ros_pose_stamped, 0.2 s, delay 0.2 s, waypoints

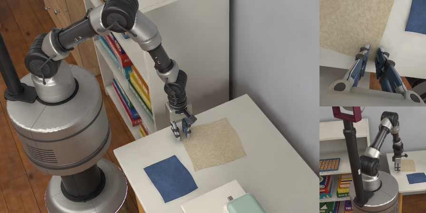R 105 -439 761, 1 -1 -100, -65 76 -1, 23. Camera -1084 -933 2281, 62 30 -73, 34 -94 -9
pose: {position: {x: 0.1051, y: -0.4393, z: 0.7615}, orientation: {x: -0.347, y: 0.938, z: -0.004, w: 0.002}}
gripper: {position: 0.0231}

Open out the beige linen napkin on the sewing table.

pose: {position: {x: 0.1115, y: -0.4461, z: 0.7586}, orientation: {x: -0.344, y: 0.939, z: -0.002, w: -0.001}}
gripper: {position: 0.0059}
